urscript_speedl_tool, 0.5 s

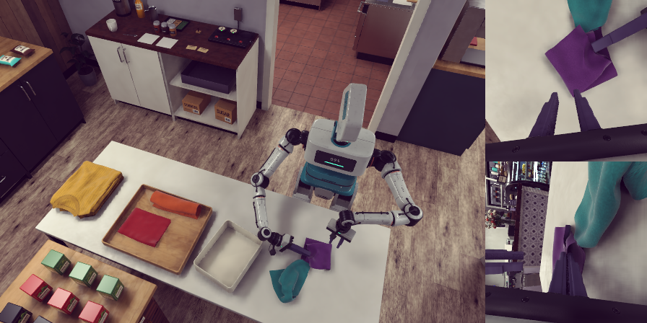R 337 1697 764, 90 36 -27, -34 93 10, 2. L 469 1609 782, 0 100 0, -80 0 60, 32. Base. Camera 1721, 0 77 64, 100 1 0

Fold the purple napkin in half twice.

speedl(in_tool([-0.004, -0.014, -0.005, 0.00, 0.02, 0.01]), a=5) # right
rq_move(249) # right
speedl(in_tool([0.000, 0.000, 0.000, 0.00, 0.00, 0.00]), a=5) # left
rq_move(192) # left
set_base([0.000, 0.000, 0.000])
